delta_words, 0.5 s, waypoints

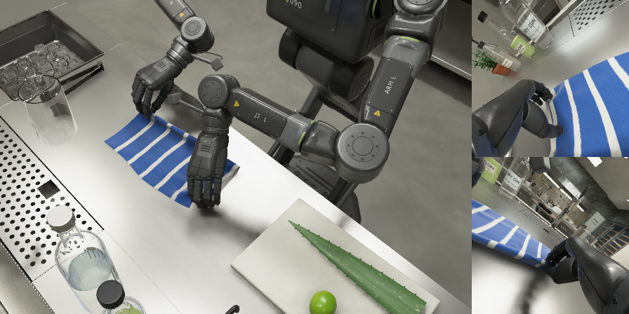R -211 832 819, -32 90 -31, -65 -44 -62, 0, tips 16 44 122, 21 57 125, 4 56 125, -13 53 122, -28 55 109. L -62 847 597, 11 99 -6, 37 1 93, 63, tips 14 -6 125, 21 -83 125, 4 -85 125, -12 -81 122, -27 -81 109. Camera 862, 0 78 63, 100 0 0

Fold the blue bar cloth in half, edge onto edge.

R near 1 open 1t501508497i499493498m500498500r500500500l500500500 L up 21 near 1 tipaway 0 open 8t501503500i500492500m500495500r500490500l500491499
